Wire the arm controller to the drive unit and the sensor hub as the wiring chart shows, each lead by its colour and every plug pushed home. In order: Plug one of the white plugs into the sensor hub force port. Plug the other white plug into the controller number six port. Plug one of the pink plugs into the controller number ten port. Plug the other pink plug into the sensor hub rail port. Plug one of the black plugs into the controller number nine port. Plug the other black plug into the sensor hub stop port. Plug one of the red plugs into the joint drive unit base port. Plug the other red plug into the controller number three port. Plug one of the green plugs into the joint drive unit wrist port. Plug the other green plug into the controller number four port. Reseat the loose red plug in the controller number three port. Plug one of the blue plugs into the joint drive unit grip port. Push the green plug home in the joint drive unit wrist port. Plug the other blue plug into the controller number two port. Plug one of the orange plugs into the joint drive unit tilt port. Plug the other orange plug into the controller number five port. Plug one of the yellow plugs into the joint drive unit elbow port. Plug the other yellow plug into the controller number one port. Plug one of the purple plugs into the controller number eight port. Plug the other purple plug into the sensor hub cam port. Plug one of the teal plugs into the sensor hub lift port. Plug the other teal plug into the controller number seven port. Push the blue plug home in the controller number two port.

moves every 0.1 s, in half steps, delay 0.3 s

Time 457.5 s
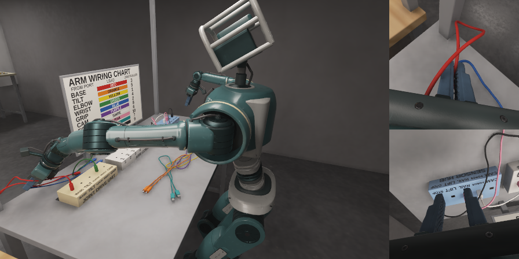C523 R490605604466593511467500406030e574562563 L347630408431571485478499597004e439562374

L522378491e520432473
L522380491
L519382491
L519382491
L519380491
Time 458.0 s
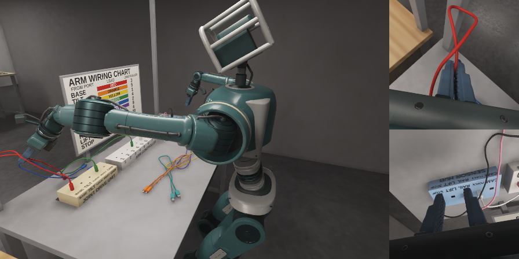C523 R490605604466593512467500406030e574562563 L353599406431571485478499597004e443544363

L518380493e522452497
L519382491e523452499
L523382489e523454499
L528382489e522458501
L532386487503498500500e524458501
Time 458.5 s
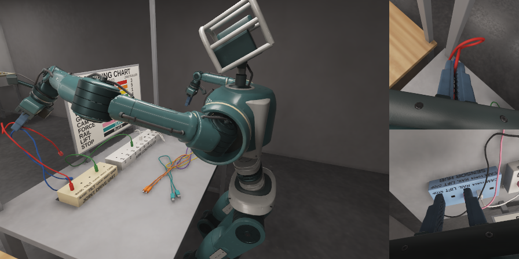C523 R490605604466593512467500406030e574563563 L358568404432571485478499597004e448532359

L538396486508496496500e526462499
L541410485515494494500e522468497
L545436486528486489500e518480489
L549460484540480483500e515490479
L554482485549474477500e514500471
